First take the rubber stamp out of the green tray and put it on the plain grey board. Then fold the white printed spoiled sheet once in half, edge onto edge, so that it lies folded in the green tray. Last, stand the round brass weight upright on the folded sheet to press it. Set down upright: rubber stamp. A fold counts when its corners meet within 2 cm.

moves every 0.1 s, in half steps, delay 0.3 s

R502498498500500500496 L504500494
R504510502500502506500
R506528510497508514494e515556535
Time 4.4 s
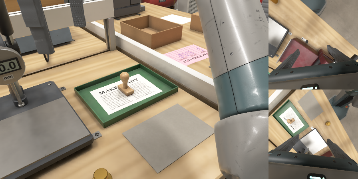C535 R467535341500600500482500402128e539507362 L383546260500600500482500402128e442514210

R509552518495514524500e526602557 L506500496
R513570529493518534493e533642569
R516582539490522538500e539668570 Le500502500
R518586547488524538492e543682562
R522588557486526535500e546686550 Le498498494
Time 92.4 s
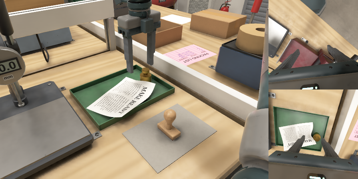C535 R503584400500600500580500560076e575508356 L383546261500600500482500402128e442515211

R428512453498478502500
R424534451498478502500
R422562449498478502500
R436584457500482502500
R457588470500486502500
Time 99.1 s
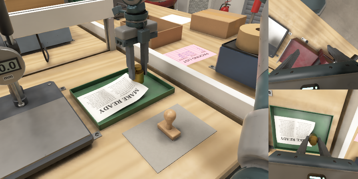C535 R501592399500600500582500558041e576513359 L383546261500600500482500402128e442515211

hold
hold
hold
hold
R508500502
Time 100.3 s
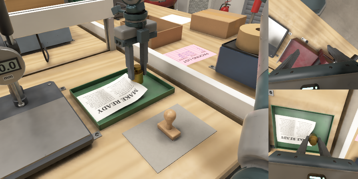C535 R501592399500600499582500558041e576513358 L383546261500600500482500402128e442515211

R483494479
R481482479
R483472479
R485468481
R485466481
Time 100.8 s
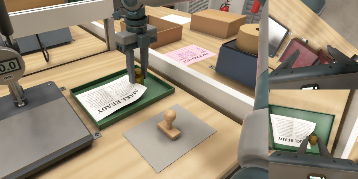C535 R501595398500600500582500558041e575514359 L383546261500600500482500402128e442515211

R485466483
R483466483
R483468483
R483468481
R485470483
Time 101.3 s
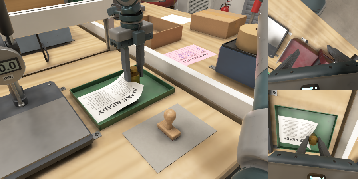C535 R498591395500600500582500558041e574512359 L383546261500600500482500402128e442515211

R489476485
R494484492
hold
hold
hold
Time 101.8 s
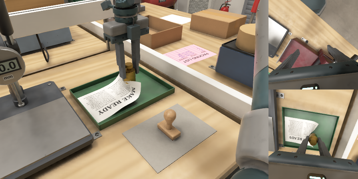C535 R494586393500600500582500558041e572510358 L383546261500600500482500402128e442515211

R494488490
R485484483e488502505
R477480477
R473480475
R471482473
R471484473
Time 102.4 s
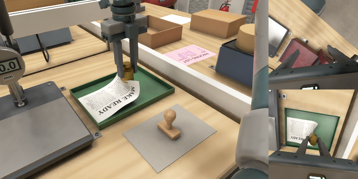C535 R492585391500600500582500558041e571509358 L383546261500600500482500402128e442515211

R471486471
R469490471
R471494471
R473496473
R481496479
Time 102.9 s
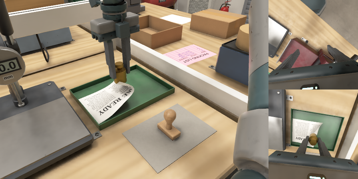C535 R487583387500600500582500558041e567508358 L383546261500600500482500402128e442515211

hold
hold
hold
hold
R520494511
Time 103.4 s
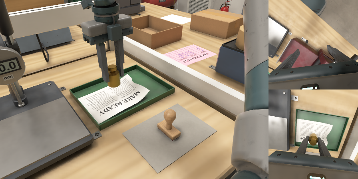C535 R482583383500600500582500558041e564507359 L383546261500600500482500402128e442515211

R541494526
R568496545
R590498558
R601502566
R603510567
R584536556
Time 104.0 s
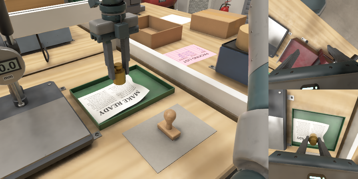C535 R488583387500600499582501558041e567508358 L383546261500600500482500402128e442515211

R560560539
R535568520
R520558509
R508540500
R504526498500500500510
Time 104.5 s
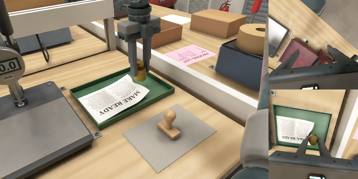C535 R504590398500600499582501558041e578513357 L383546260500600500482500402128e442515211

R502514498500500500509
hold
hold
R502502498
hold
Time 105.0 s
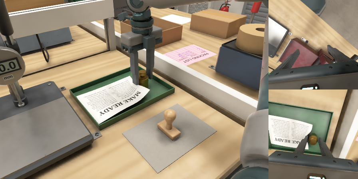C535 R505597399500600499582500558050e580516359 L383546260500600500482500402128e442515211

R502498496
hold
hold
R502484498
R500474498502500500503
R498462496
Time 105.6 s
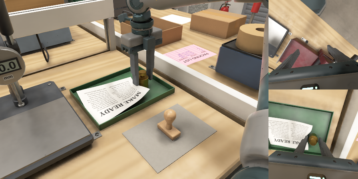C535 R506598399500600499582500558050e579516359 L383546260500600500482500402128e442515211

R496460494500500500530
R487468487
R479480483500500500512
R475496479
R477508479500500500496
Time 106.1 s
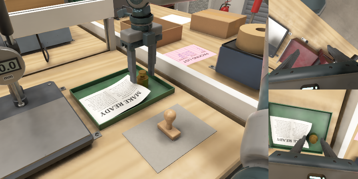C535 R505593399500600500582500558081e579515358 L383546260500600500482500402128e442515211

R481518481
R485522485500500502485
R485518485
R485516485500500502485
R481516483
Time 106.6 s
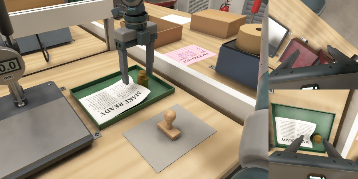C535 R501593396501600500582500558076e577514359 L383546260500600500482500402128e442515211

R483518485498500502495
R485522487
R490528492
R490534492
R492540492496500504496
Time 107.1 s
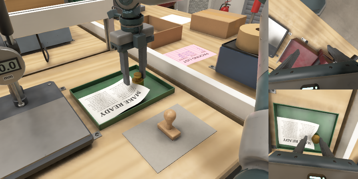C535 R498593394501600501582499558055e575514359 L383546260500600500482500402128e442515211

R492546492
R498550496
R498552496
R496552496494498506500
hold
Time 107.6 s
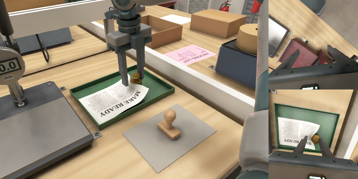C535 R497593393502600502582497557053e573513360 L384546259500600500482500402128e442515211

hold
hold
R498538496
R498526496
R498512496
R498500496494498508516
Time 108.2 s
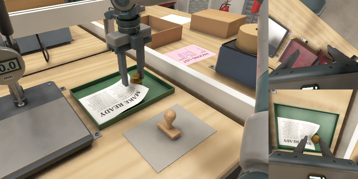C535 R497593393503600503582496557053e573513360 L384546259500600500482500402128e442515211

R500490498
R504484500
hold
R506484498
L504498492e498496494
